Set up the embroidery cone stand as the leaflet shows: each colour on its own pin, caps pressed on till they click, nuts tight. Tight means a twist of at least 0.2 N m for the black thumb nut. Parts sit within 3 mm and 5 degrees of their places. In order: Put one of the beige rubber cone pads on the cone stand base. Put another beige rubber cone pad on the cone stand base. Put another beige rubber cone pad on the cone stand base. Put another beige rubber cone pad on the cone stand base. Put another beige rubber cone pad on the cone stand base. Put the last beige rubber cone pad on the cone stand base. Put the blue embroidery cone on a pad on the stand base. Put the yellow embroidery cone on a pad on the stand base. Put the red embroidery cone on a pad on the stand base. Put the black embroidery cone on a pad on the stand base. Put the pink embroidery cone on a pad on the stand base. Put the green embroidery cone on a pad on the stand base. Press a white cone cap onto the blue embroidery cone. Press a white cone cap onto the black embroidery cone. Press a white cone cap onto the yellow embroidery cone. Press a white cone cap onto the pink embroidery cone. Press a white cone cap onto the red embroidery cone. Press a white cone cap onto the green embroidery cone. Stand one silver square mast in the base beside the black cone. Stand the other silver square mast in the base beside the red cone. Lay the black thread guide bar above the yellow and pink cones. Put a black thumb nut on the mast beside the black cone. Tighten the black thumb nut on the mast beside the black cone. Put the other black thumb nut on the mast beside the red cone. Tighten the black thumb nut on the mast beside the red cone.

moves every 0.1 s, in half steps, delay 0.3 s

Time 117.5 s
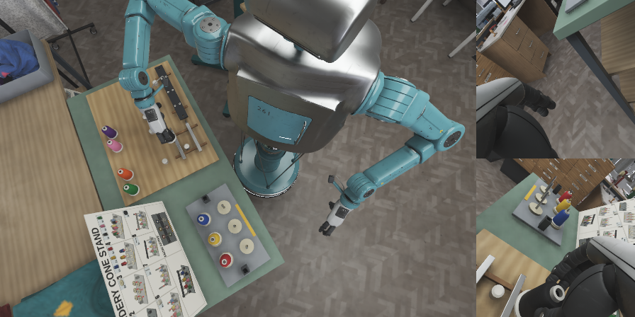C573 R431699334499600501530501405029t515524624i522569626m504568625e426632424 L587741261500600500540500592096t515512623i521394624m504394625e655670322

R573490411e448488366
R573490411t502513498e463484355
R571490412e477478353
R573490411
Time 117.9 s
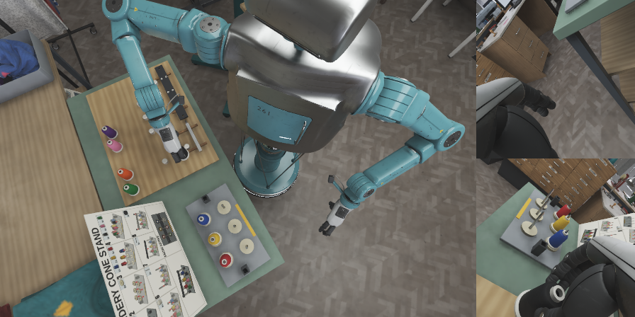C573 R447697315499600501530501405029t515524624i522569626m504568625e412631401 L587741261500600500540500592096t515512623i521394624m504394625e655670322

R573488411
R574488415
R572486416
R572488416
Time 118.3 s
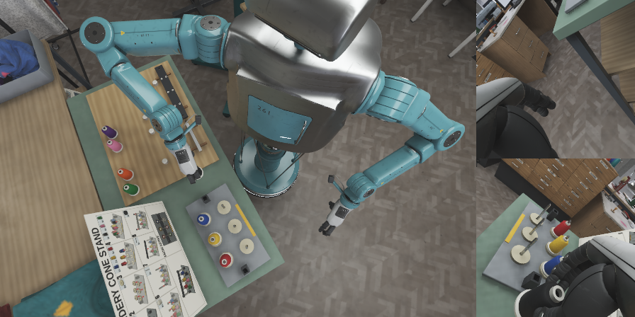C573 R462695296499600500530501405029t516524625i522569626m504568625e406627370 L587741261500600500540500592096t515512623i521394624m504394625e655670322

R569494418e548496396
R549514443e537504429
R525530472
R506526493
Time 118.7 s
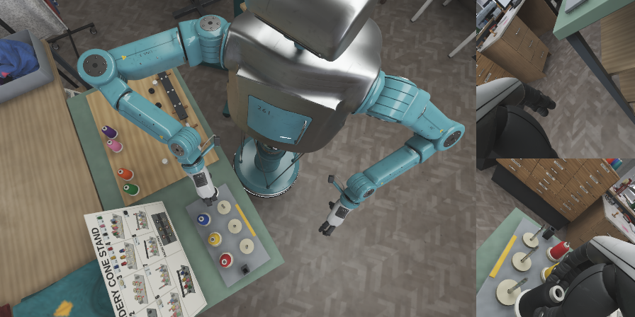C573 R477692277499600501530501405029t516524625i522569626m504568625e413626343 L587741261500600500540500592096t515512623i521394624m504394625e655670322

R499510498
hold
R500500500
R500502500
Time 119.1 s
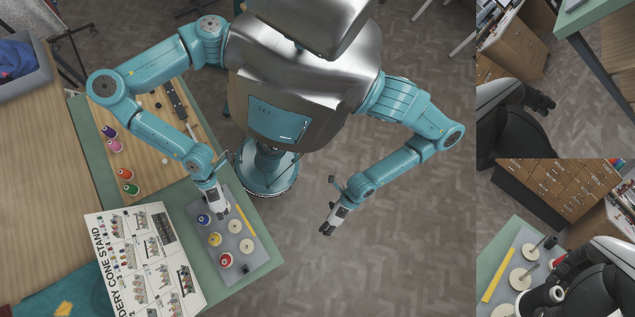C573 R484696269499600501530501405029t516524625i522569626m504568625e419628332 L587741261500600500540500592096t515512623i521394624m504394625e655670322

R500510500
R500518500
R501526502
R501534502
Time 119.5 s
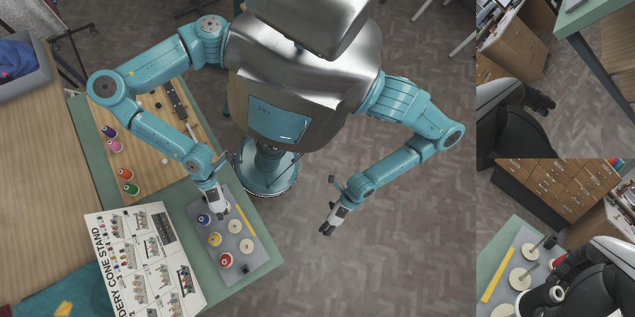C573 R484697269499600500530500405029t516524625i522569626m504568625e418629332 L587741261500600500540500592096t515512623i521394624m504394625e655670322

R500550500
R499564498
R499566498
R499560498e509534496
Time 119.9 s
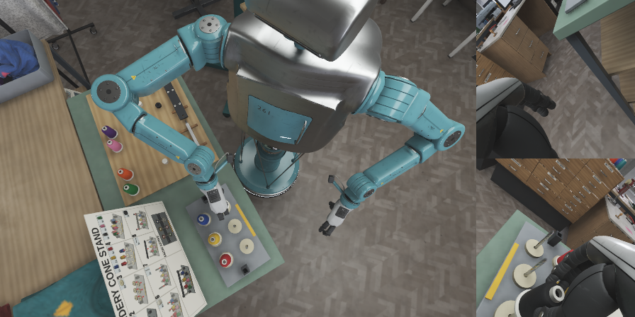C573 R484703269499600500530500405029t516524625i522569626m504568625e419632332 L587741261500600500540500592096t515512623i521394624m504394625e655670322

R500546500e507524497
R502530499
R502516499
hold
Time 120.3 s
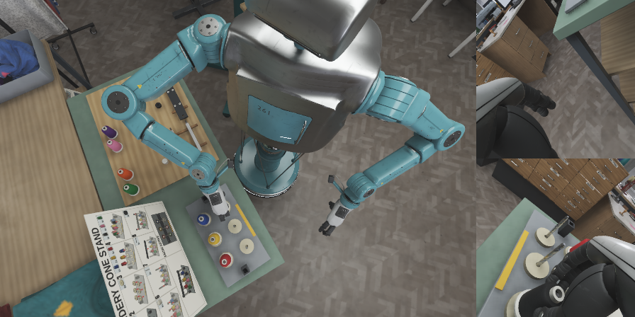C573 R484716269499600500530500405029t516524625i522568626m504568625e421641331 L587741262500600500540500592096t515512623i521394624m504394625e655670322

R500504500
hold
R500500500
hold
hold
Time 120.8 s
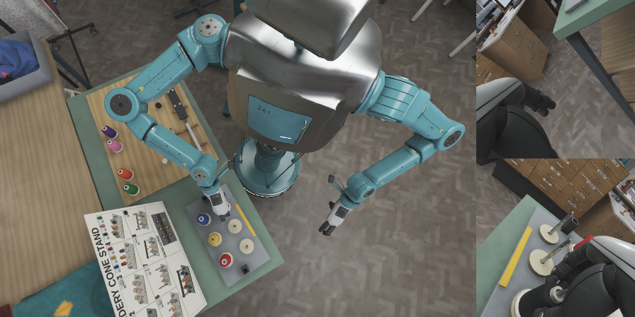C573 R484719269499600500530500405029t516524625i522568626m504568625e421643331 L587741262500600500540500592096t515512623i521394624m504394625e655670322

hold
R500500500
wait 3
Rt501513497i499493498m500497499
R501502502500502500500t500506499i499496499m500498500
R499502503500504500500t500499500i501500500m500501500
R499502503500506500500i500501500
R499498503500506500500t500498500i500501500m500502500
R501482502t500498500i500502500m500502500
R500464500t500497500i500503500m500503500
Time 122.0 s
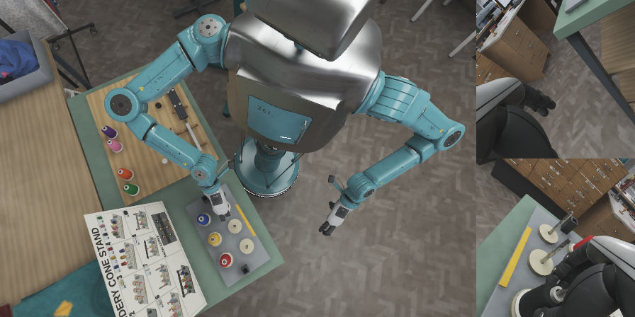C573 R484719269499600500529500404031t515523625i521569626m504568625e421643331 L587741261500600500540500592096t515512623i521394624m504394625e655670322

R496444502t500492500i500508500m500508500
R487432506t500489500i500512500m500512500
R457442521500502500500e467454540
R429462538500504500500i499506500m500506500e456458569
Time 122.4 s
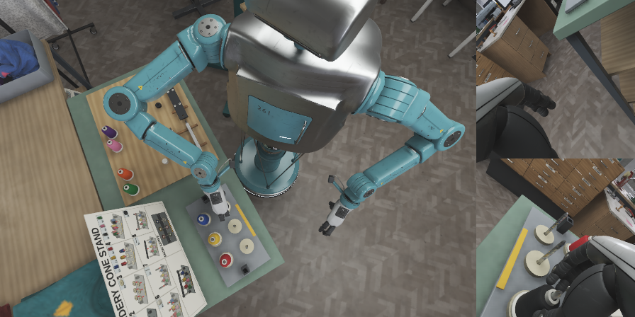C573 R484716270499600500526500403034t515521625i522571626m504570625e420642332 L587741261500600500540500592096t515512623i521394624m504394625e655670322

R411484550502506499500
R403496553502508499500
R401504554500508500500
R401504552500508500500
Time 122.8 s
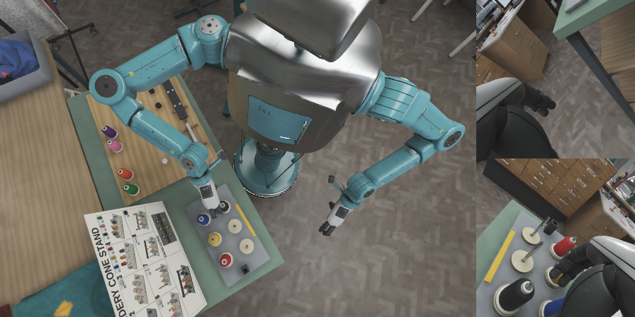C573 R476704274499600500525500403057t515511625i522583626m504582625e414633340 L587741261500600500540500592096t515512623i521394624m504394625e655670322

R401506552500508500500
R400508550500510500500
R399508553503510501500
R398506556503508501500
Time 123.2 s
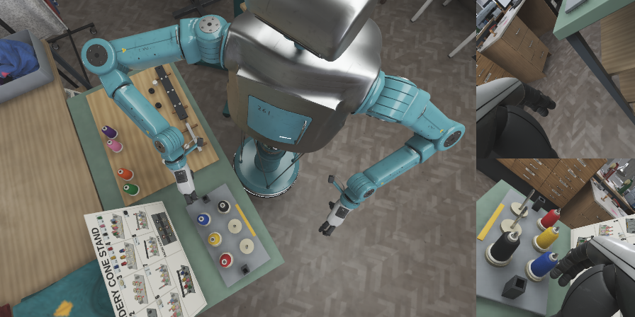C573 R458703284500600499520499402058t515510625i521583626m504583625e407631363 L587741261500600500540500592096t515512623i521394624m504394625e655670322

R397506554500508500500
R397508554500510500500
R397508554501510502500
R399508553501508502500
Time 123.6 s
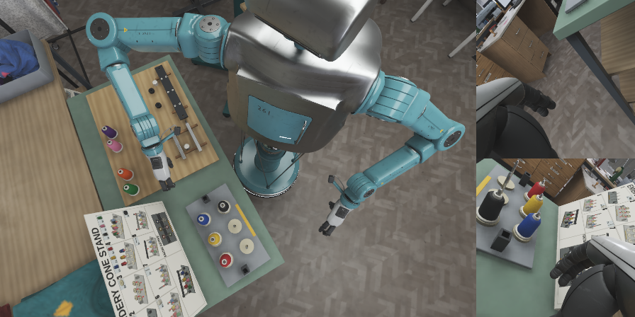C573 R434705297500600500513500401058t515510625i521583626m504583625e407630384 L587741261500600500540500592096t515512623i521394624m504394625e655670322

R401508552500508500500
R400506550500508500500
R400506550500508500500
R401506552501508502500e510506518
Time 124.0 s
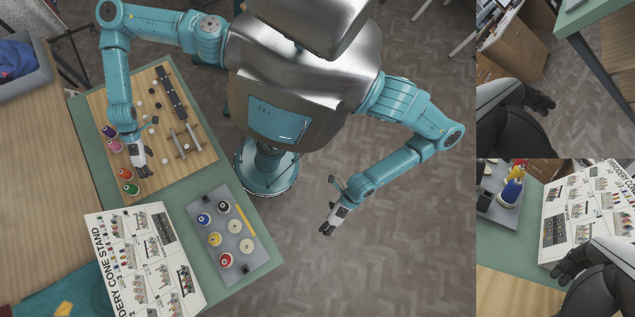C573 R412706308500600500506500400058t515510625i521583626m504583625e411631399 L587741261500600500540500592096t515512623i521394624m504394625e655670322

R401506552501508502500e507506510
R400506550500508500500e502504499
R400506550500508500500e498500490
R406506550501508502500
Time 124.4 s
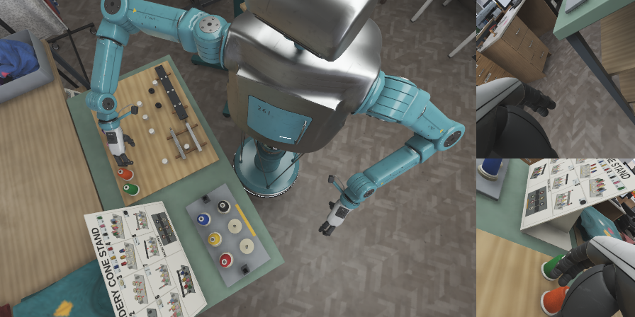C573 R391708319500600500500500400058t515510625i521583626m504583625e413631404 L587741261500600500540500592096t515512623i521394624m504394625e655670322

R426504541501506502500
R451504528501504502500
R474504511
R491502504
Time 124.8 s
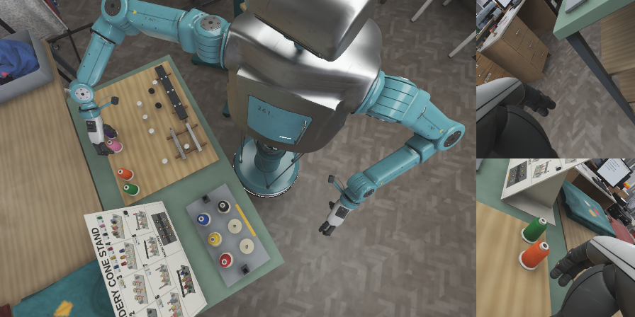C573 R370709330500600499494499400058t515510625i521583626m504583625e412631403 L587741262500600500540500592096t515512623i521394624m504394625e655670322

hold
hold
R499514498500502500500
R499530498
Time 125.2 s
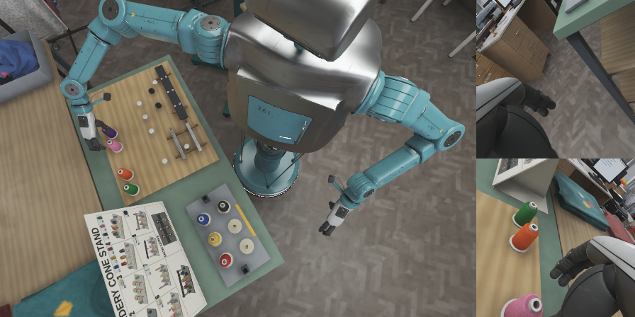C573 R364709334500600500492500400058t515510625i521583626m504583625e411631401 L587741261500600500540500592096t515512623i521394624m504394625e655670322

R499544498502500499500
R502550499
R499544498
R498532501
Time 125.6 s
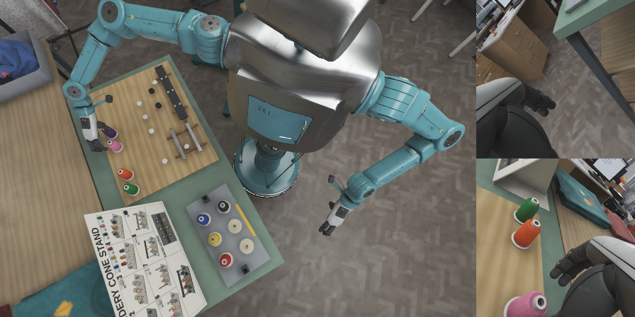C573 R364713334500600500491500400058t515510625i521583626m504583625e411631399 L587741261500600500540500592096t515512623i521394624m504394625e655670322

R500516500
R500506500
hold
hold
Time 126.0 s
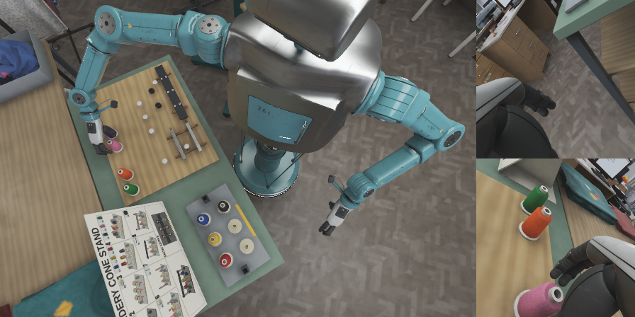C573 R363722334500600500491500400058t515510625i521583626m504583625e409633393 L587741261500600500540500592096t515512623i521394624m504394625e655670322

hold
hold
R501498497
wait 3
Rt500506500i500496500m500494500
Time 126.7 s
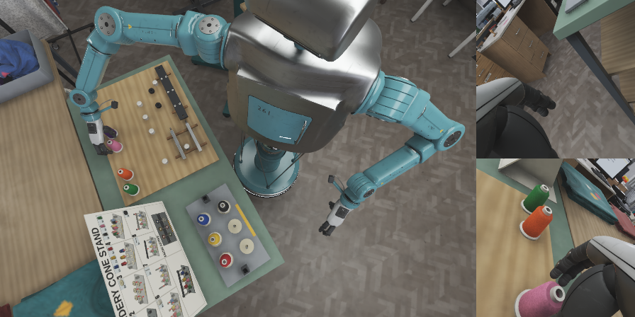C573 R364722334500600500491500400058t515510625i521583626m504583625e409633393 L587741261500600500540500592096t515512623i521394624m504394625e655670322

Rt500512500i500490500m500489500
Rt500512500i500489500m500488500
Rt500511500i500488500m500488500
Rt500511500i500488500
Rt500504499i500496499m500498499
